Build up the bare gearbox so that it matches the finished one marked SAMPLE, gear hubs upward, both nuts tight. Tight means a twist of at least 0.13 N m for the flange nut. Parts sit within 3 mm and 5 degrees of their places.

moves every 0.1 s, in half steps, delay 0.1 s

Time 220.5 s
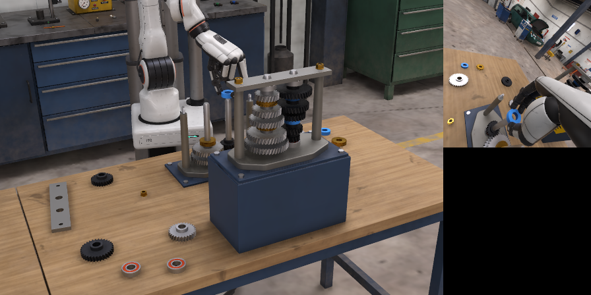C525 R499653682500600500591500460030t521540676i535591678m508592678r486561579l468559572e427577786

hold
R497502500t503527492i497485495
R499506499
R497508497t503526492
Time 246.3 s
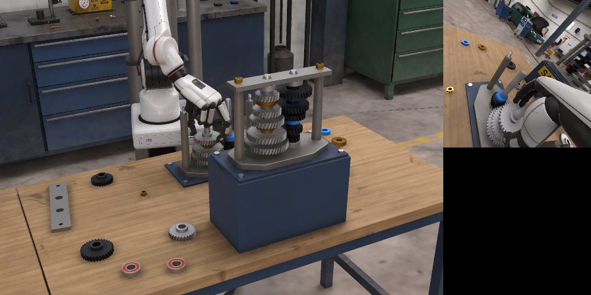C525 R482685673501600500591499460077t521516677i534614678m509615678r485561580l469559572e433576774

Rt500495500i500505500m500505500r500500501l500500501
Rt500491500i500509500m500509500r500496504l500499502
Ri500509500r500497509l501497507
R499500501r500499506l501498504
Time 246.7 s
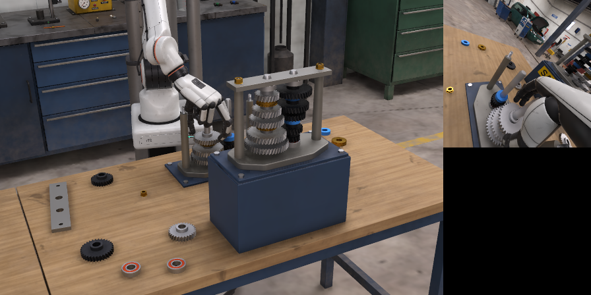C525 R482684673501600500591499460089t521511677i534620678m509622678r486559581l469559573e433576774

Rr500500504l501498507
Rr500500503l501499506
R499498501
R499488501r500500503
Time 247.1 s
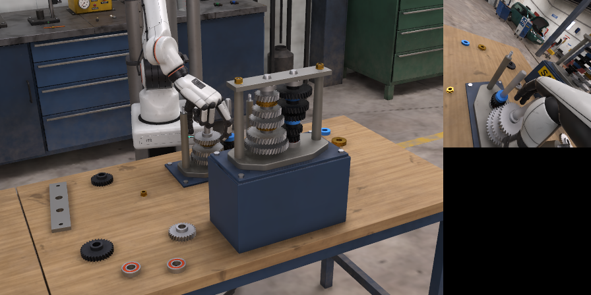C525 R482685673501600500591499460098t521507677i534626678m509626678r486557589l470555582e433576774

R499474501r500500503l500500501
R499458499r500500503
R497446500
R499436501
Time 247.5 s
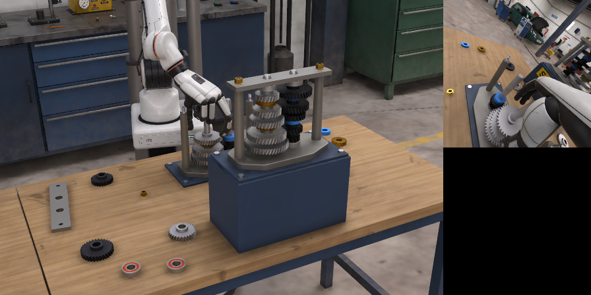C525 R482679673501600499591499460098t521507677i534626678m509626678r486557593l470555584e432576777

R500426500
R499420499
R497418500
R497424500
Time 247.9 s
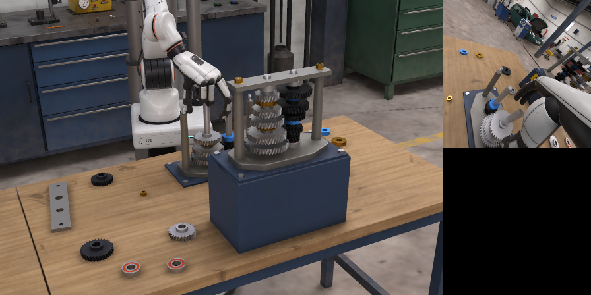C525 R482664673501600499591499459098t521507677i534626678m509626678r486557593l470555584e432577782

R499432499
R499454499
hold
R499498501
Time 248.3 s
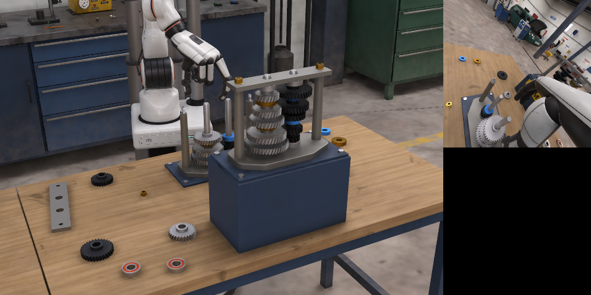C525 R482650673501600499591499459098t521507677i534626678m509626678r486557593l470555584e431577784

hold
R497498500t500501500i500498500m500498500
R478496494t500504500i500495500m500495500
R454494489500502500500
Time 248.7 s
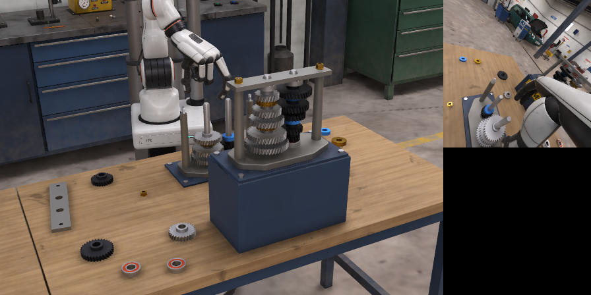C525 R481650673501600500591499460097t521507677i534625678m509625678r486557593l470555584e431577784

R431492484500506500500t500504500
R418492481501508501500t500504500i500498500m500498500
R409492479501508501500t500499500i500499500m499500500
R408494477501510501500t500501500
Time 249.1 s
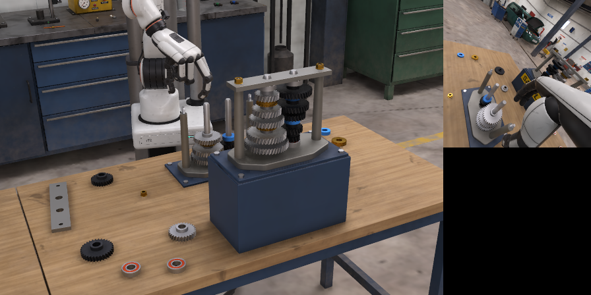C525 R466648669501600500590499456087t522512677i534621678m509621678r486557593l470555584e434577784

R408494477501510501500
R408496477501510501500t500501500
R407500479502512504500m501500500
R407502479502512504500
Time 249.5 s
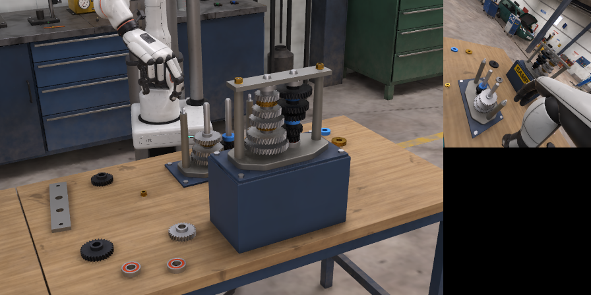C525 R446647665502600499586498449087t521512677i534621678m508621678r486557593l470555584e436576779

R405502478500512503500
R405500478500512503500
R408500477502512504500
R406502476503512503500
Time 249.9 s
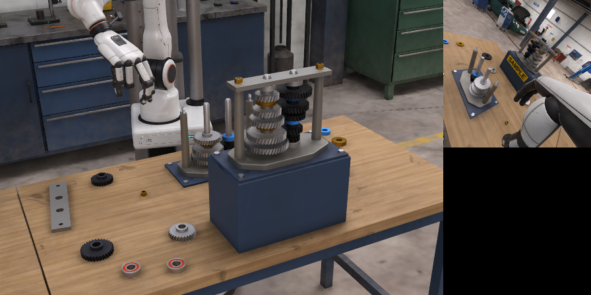C525 R425647660502600499581498441087t521512677i534621678m509621678r486557593l470555584e435576772

R408512477501512501500
R409524479500512503500
R425546482500510503500
R444568488500510503500
